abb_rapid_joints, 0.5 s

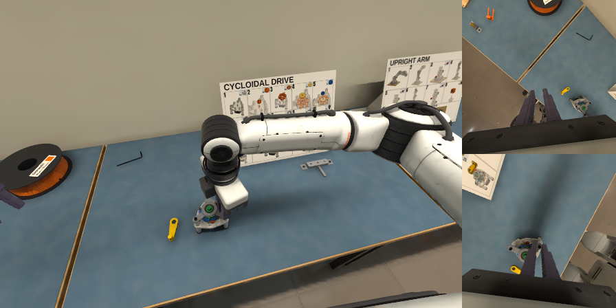R joints 76 20 -89 106 77 -90 -23, 376 -29 99, -1 0 -100, -94 -33 1, 13. L joints 109 73 -83 125 -70 107 -70, 330 311 305, 0 0 -100, 82 -58 0, 21. Torso joints 388. Base. Head -9 48. Camera 148 -12 575, 66 -10 -74, -15 -99 0
T_ROB_R: MoveAbsJ [76.5,19.7,-89.3,106.5,77.0,-90.0,-22.7], vmax, fine, tool0;
T_ROB_R: g_MoveTo 13.3;
T_ROB_L: MoveAbsJ [109.1,73.4,-83.4,124.9,-70.4,107.0,-70.5], vmax, fine, tool0;
T_ROB_L: g_MoveTo 20.9;
Set_torso [388.2];
Set_base [0.0,0.0,0.0];
Set_head [-8.5,48.1];

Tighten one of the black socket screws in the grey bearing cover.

T_ROB_R: MoveAbsJ [80.0,19.6,-93.1,107.1,78.9,-86.7,-88.5], vmax, fine, tool0;
T_ROB_L: MoveAbsJ [109.0,73.5,-83.4,124.9,-70.5,107.0,-70.5], vmax, fine, tool0;
Set_head [-8.7,48.0];
